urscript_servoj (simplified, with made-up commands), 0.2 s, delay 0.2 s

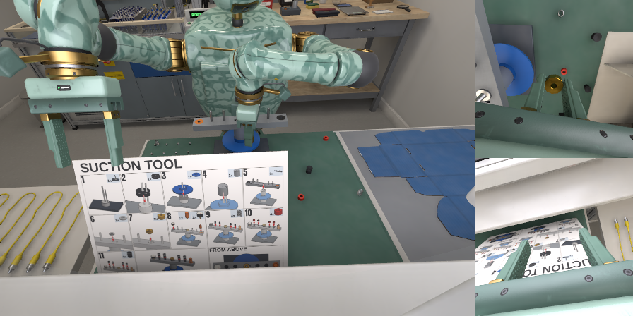R joints 133 26 -95 54 -121 103 -4, 723 -246 334, 50 -2 -87, -1 -100 2, 75. L joints 114 15 -81 97 -124 124 -62, 486 19 168, 1 -1 -100, 98 -21 1, 26. Torso joints 194. Base. Camera 986 -5 577, -72 -2 -70, 2 100 -5
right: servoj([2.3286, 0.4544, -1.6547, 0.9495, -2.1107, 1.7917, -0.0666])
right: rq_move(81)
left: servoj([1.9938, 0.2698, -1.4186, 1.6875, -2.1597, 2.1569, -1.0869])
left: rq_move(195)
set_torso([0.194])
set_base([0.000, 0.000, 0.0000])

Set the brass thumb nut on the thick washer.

right: servoj([2.3261, 0.4543, -1.6548, 0.9507, -2.1112, 1.7896, -0.0644])
left: servoj([1.9953, 0.2371, -1.2483, 1.9228, -2.1626, 2.3368, -0.5496])
left: rq_move(218)
set_torso([0.195])
set_base([0.000, 0.000, 0.0001])
